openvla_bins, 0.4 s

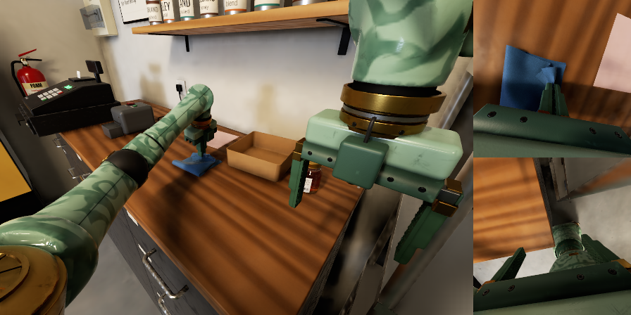R 127 74 238, 0 87 49, 74 33 -58, 110. L -128 -19 725, -9 75 66, 58 -50 64, 3. Camera 1270, 0 -87 -49

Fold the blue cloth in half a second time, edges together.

128 128 128 128 128 128 255 126 124 122 128 128 128 0
